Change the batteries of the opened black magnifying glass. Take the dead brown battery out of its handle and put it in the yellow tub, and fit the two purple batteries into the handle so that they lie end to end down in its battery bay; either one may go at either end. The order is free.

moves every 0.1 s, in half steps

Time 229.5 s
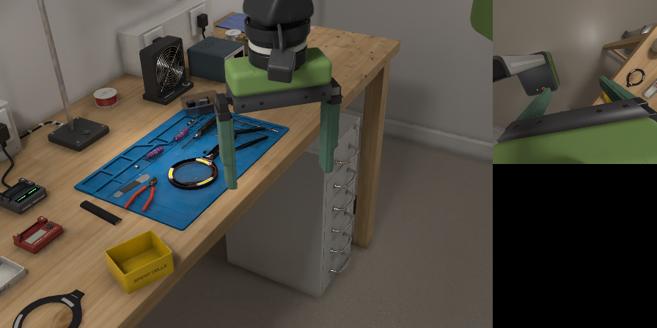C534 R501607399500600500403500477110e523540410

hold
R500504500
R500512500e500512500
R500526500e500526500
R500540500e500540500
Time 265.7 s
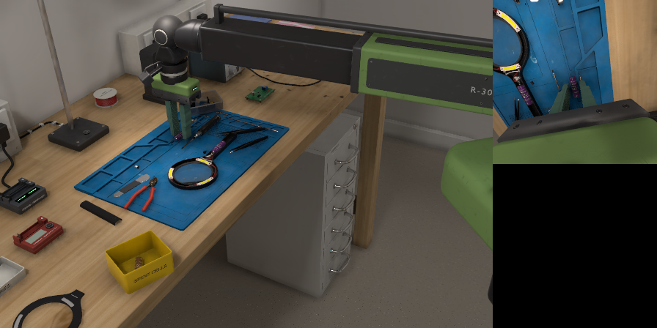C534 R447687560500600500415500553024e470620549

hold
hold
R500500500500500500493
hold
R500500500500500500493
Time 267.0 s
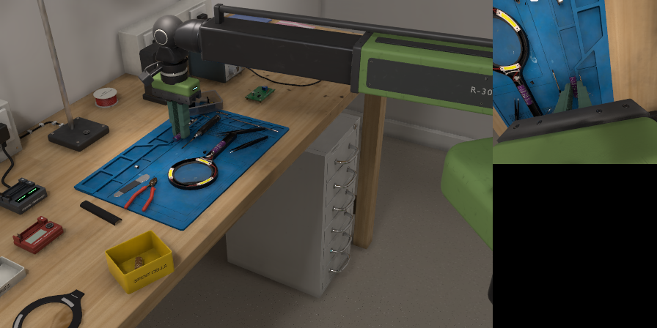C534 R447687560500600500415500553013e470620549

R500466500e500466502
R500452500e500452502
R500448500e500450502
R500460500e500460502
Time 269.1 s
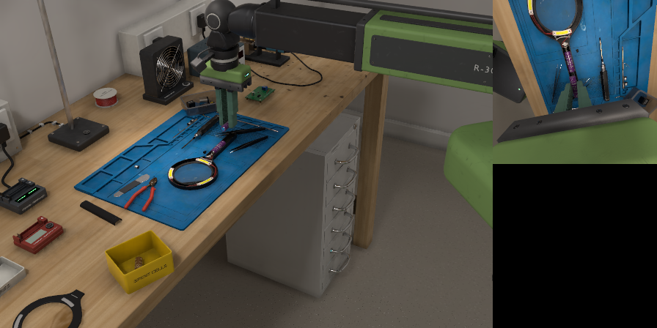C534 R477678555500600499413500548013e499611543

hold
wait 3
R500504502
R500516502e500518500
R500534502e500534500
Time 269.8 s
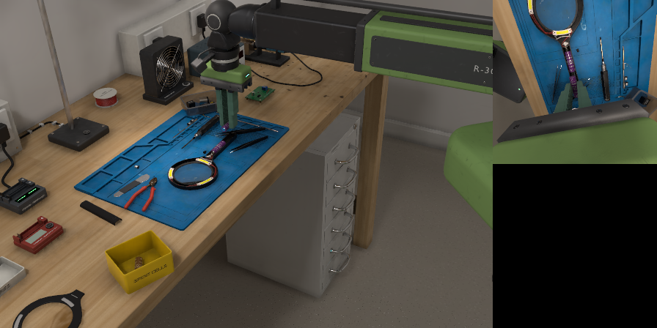C534 R477678555500600499413500548013e499611543

R500544500e500544500
R500542500e500542500
hold
hold
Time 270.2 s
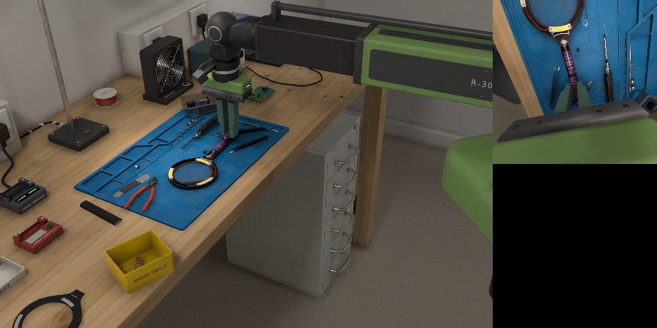C534 R477685555500600500413500548014e499618543

hold
hold
R500502500498500500514
R500502500498500500507
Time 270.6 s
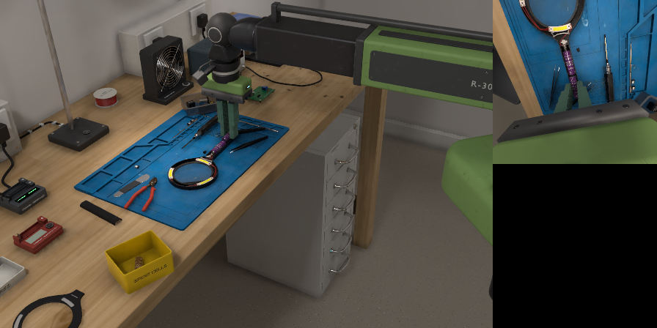C534 R477685555500600500412500548013e499618543

hold
R500500500500500500500
hold
hold
R500498500
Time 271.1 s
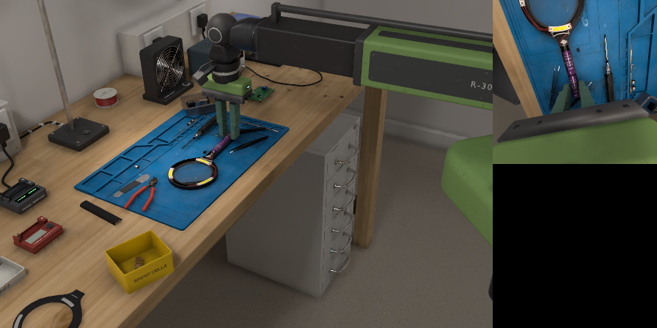C534 R477685555500600499412500548020e499618543

R500492500e500492500
R500484500e500484500
R500480500e500480500
R500484500e500484500
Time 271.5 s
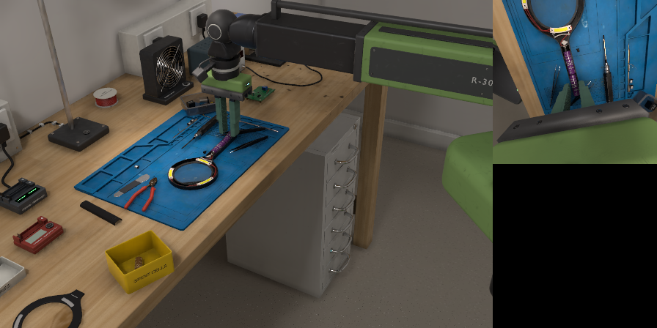C534 R477683555500600499412500548020e499616543

hold
hold
hold
R496500491500498500480
R494500479
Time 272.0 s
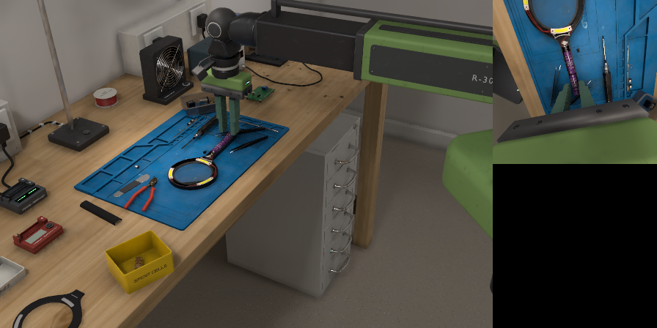C534 R477682555500600499412500548016e499615543

R492500473
R492500473
R494500481
R495500487
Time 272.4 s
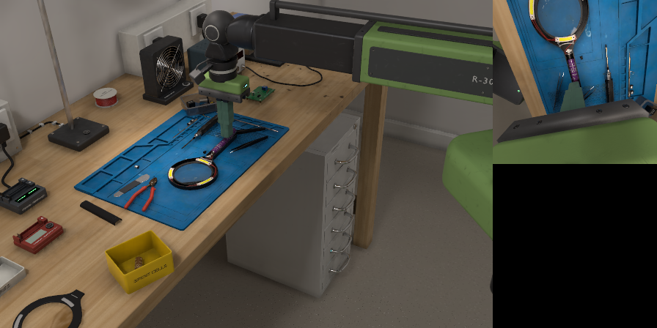C534 R476682550500600500412500548000e498615539

hold
hold
hold
hold
R500506502
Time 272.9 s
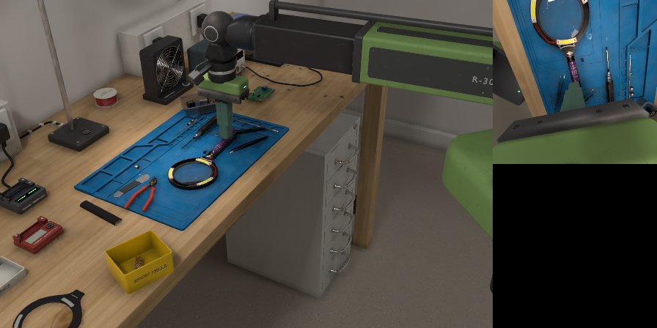C534 R475682550500600499412500548000e498615539

R500512502
R500514500
hold
hold
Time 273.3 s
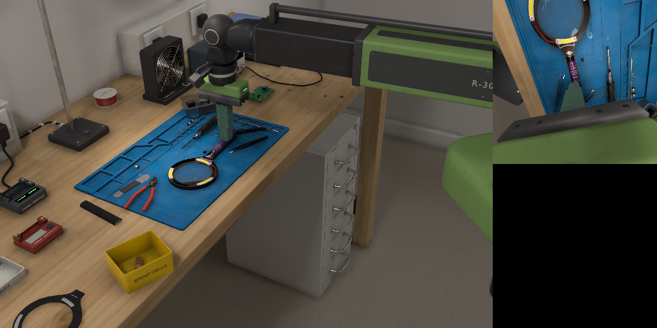C534 R476684550500600500412500548000e498617539

hold
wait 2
R500504500
hold
hold
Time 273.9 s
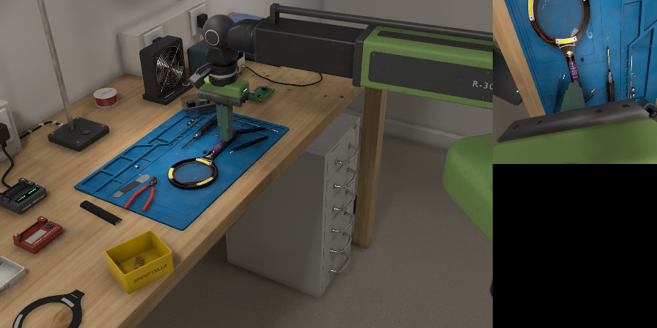C534 R476684550499600501412499548000e498617538

hold
R498504498498500498500
R497504495
R496504493
R494504489
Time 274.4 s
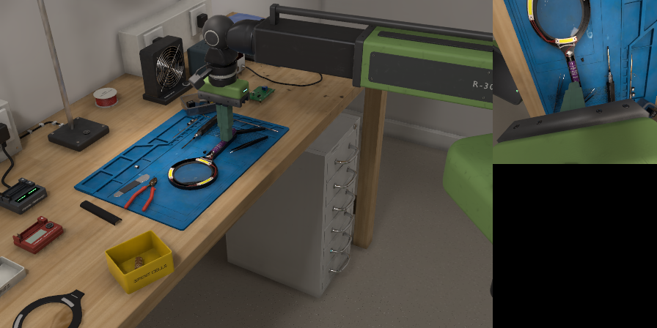C534 R476684550500600502412499548000e498617538

R493504487
R491504484
R494502489
R491502487
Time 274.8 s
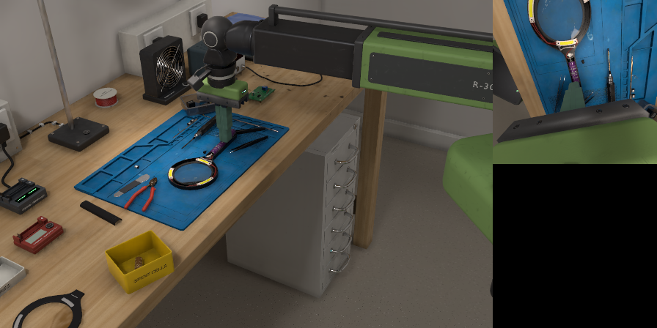C534 R475684549500600502412499548000e497617537

hold
hold
hold
R499500496
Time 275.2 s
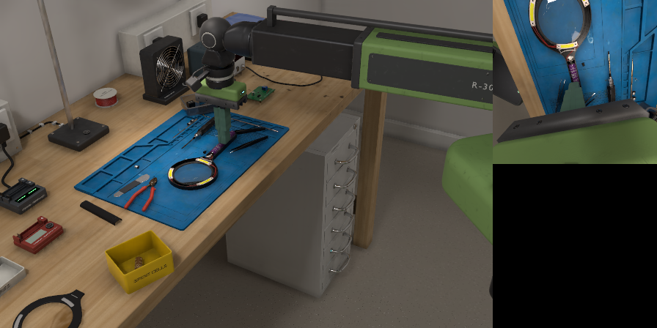C534 R474685548500600501412500548000e496618536

hold
R497502496
hold
R497504496
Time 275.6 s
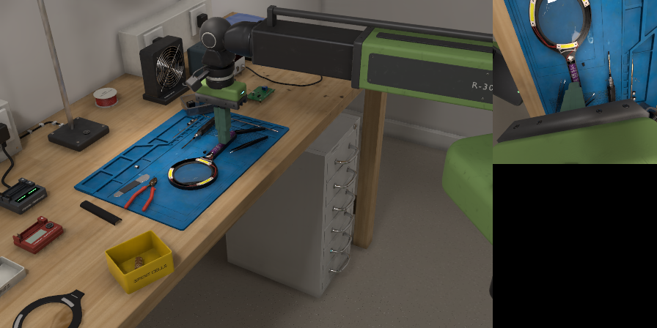C534 R474685548500600501412500548000e496618536

hold
hold
hold
R497502495
R494502491
